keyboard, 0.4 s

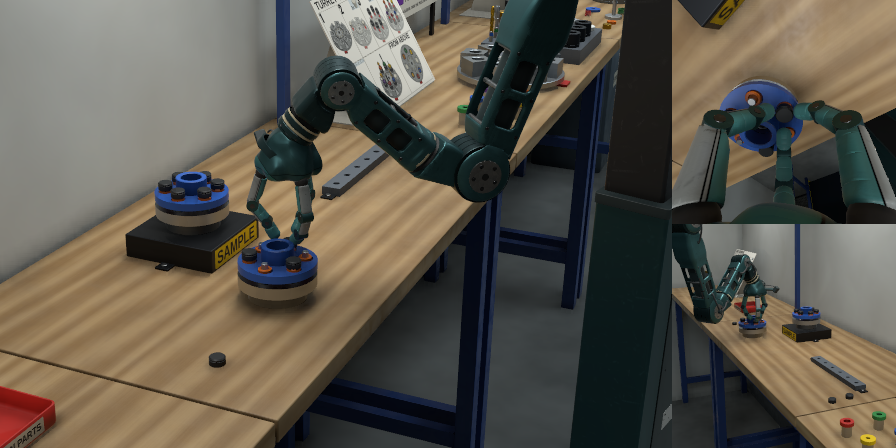R -65 670 1559, 0 100 0, 100 0 -1, 26, tips 0 -21 152, 19 11 152, -18 11 151. Base. Camera 760, 0 39 92, 100 -1 0

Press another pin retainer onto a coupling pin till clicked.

> a12 r45 s31 e3 z8 thumb 0 -4 0 index 3 2 0 middle -4 2 1
